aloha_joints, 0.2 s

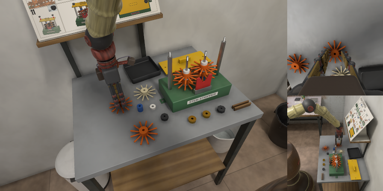R joints -26 46 20 74 0 39 -68, 647 298 36, 0 0 -100, 100 7 0, 46. Torso joints 255. Base. Camera 125 263 545, 70 -9 -71, -24 -97 -11
[-0.450, 0.809, 0.357, 1.285, -0.002, 0.688, -1.187, 0.35, 0.255, 0.000, 0.000, 0.000]

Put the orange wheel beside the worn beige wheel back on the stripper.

[-0.449, 0.813, 0.361, 1.285, -0.001, 0.678, -1.188, 0.35, 0.255, 0.000, 0.000, 0.000]
